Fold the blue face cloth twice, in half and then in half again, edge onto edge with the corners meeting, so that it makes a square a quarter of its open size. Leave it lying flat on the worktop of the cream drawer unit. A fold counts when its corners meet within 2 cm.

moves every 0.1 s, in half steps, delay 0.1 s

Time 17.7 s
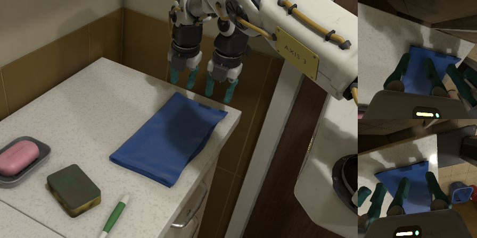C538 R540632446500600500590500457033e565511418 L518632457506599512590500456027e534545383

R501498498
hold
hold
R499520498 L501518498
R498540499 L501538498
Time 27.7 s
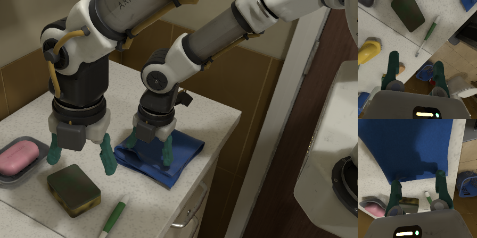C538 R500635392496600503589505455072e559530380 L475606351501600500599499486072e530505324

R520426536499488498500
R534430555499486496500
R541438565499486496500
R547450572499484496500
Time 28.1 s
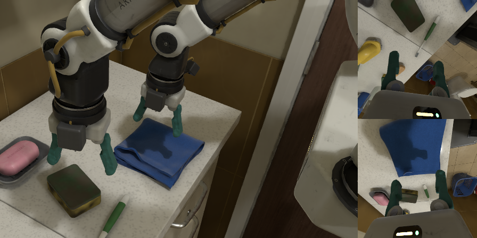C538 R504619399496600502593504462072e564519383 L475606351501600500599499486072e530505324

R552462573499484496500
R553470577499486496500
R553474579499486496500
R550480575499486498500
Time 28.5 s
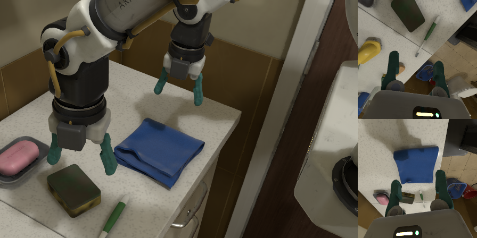C538 R513611414498600501596502473072e569509391 L475606351501600500599499486072e530505324

R544486569499486498500
R534490555501488496500
R525492539501492496500
R516494520499494498500
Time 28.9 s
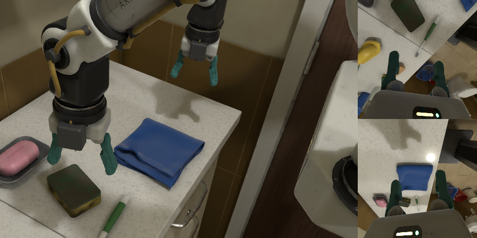C538 R521609426499600500598501481072e572504398 L475606351501600500599499486072e530505324

hold
hold
hold
R502500501
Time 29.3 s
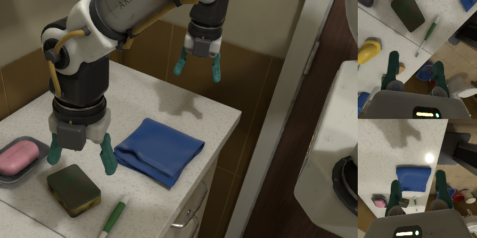C538 R522608428500600500599500484072e573503400 L475606351501600500599499486072e530505324

hold
hold
hold
hold
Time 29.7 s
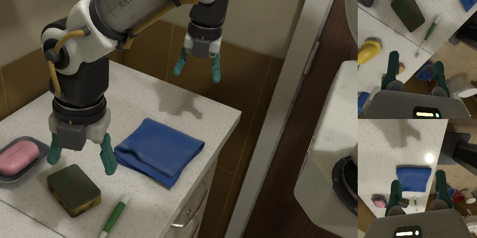C538 R522608428500600500599500484072e573503400 L475606351501600500599499486072e530505324

hold
hold
hold
hold
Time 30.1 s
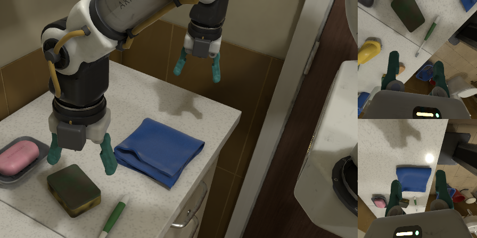C538 R522608428500600500599500484072e573503400 L475606351501600500599499486072e530505324

done
